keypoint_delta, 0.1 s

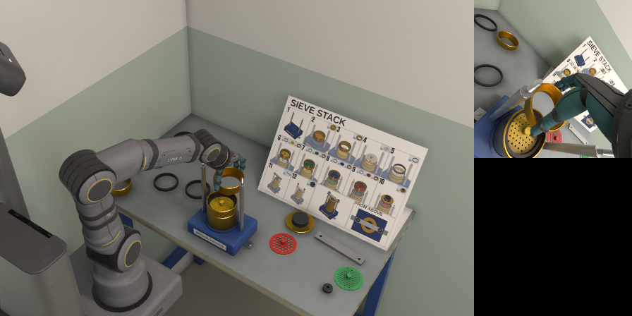R -11 1036 1121, 1 100 1, 61 -1 79, 80, tips 13 -9 104, 18 83 105, 3 83 105. Base. Camera 1207, 1 65 76, 100 -1 0

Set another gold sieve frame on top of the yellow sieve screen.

R484508467513500507487502488t500527504i499483501m500490500 B500500500
